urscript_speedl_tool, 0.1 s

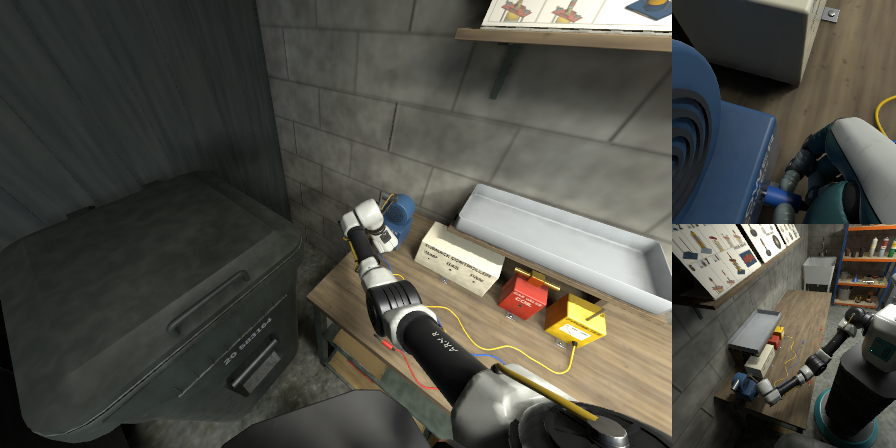R 192 636 592, 1 80 60, 69 43 -58, 2, tips 15 34 106, 18 57 109, 7 45 63, -10 43 56, -22 42 51. Base. Camera 676, 1 68 73, 100 -1 0

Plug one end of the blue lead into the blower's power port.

speedl(in_tool([-0.004, -0.001, 0.002, 0.00, 0.00, 0.00]), a=5)
rq_move(235)
set_thumb([-0.002, -0.026, 0.000])
set_index([-0.006, 0.022, -0.003])
set_middle([0.000, 0.000, 0.000])
set_ring([0.000, 0.000, 0.000])
set_little([0.000, 0.000, 0.000])
set_base([0.000, 0.000, 0.00])
